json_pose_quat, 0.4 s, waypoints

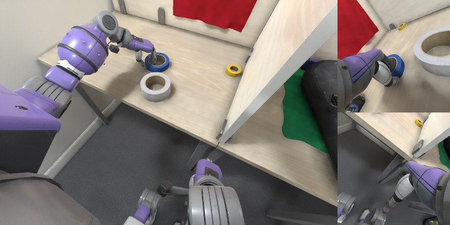R 248 -18 -28, -23 0 -97, 97 0 -23, 96, tips 15 -12 123, 21 106 124, 4 106 125, -13 107 122. L 580 354 20, 8 -7 -99, -76 64 -10, 13, tips 16 -32 124, 21 -61 126, 4 -57 124, -12 -59 122. Camera 175 33 435, 46 25 -85, 48 -88 0
{"right": {"position": [0.248, -0.018, -0.028], "rotation": [0.082, -0.702, -0.703, 0.082], "gripper": 0.096, "thumb": [0.015, -0.012, 0.123], "index": [0.021, 0.106, 0.124], "middle": [0.004, 0.106, 0.125], "ring": [-0.013, 0.107, 0.122]}, "left": {"position": [0.580, 0.354, 0.020], "rotation": [0.020, -0.422, 0.905, -0.046], "gripper": 0.013, "thumb": [0.016, -0.032, 0.124], "index": [0.021, -0.061, 0.126], "middle": [0.004, -0.057, 0.124], "ring": [-0.012, -0.059, 0.122]}}

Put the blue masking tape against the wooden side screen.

{"left": {"position": [0.582, 0.308, 0.061], "rotation": [0.021, -0.422, 0.905, -0.045], "gripper": 0.000, "thumb": [0.017, -0.055, 0.115], "index": [0.020, -0.047, 0.121], "middle": [0.004, -0.054, 0.123], "ring": [-0.012, -0.056, 0.120]}}
